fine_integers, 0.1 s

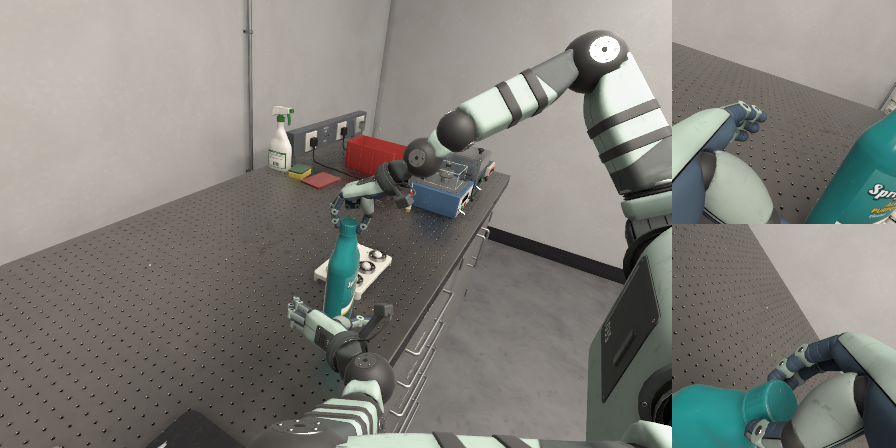R 571 -142 247, 12 1 -99, 97 22 12, 32, tips 13 16 104, 20 59 105, 5 62 105, -8 36 47. L 519 -17 140, 27 -90 -33, -96 -28 -1, 81, tips 13 31 89, 18 -110 90, 3 -111 91, -11 -111 88. Camera 263 469 620, 42 -77 -48, -85 -52 9
57074,-14232,24654,19102,23856,1287,3163,1298,1635,10447,1982,5926,10527,533,6191,10537,-816,3562,4689,51870,-1684,14030,16925,-12793,12048,8060,1264,3100,8905,1763,-11014,8980,335,-11072,9112,-1061,-11092,8755

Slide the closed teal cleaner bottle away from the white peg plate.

58309,-13416,25713,19059,23823,1392,1660,1549,4589,9446,1832,4479,10077,473,4742,9985,-813,3572,4673,51827,-1693,14064,16929,-12803,12054,8060,1306,3084,8906,1760,-11030,8957,341,-11076,9105,-1054,-11095,8748
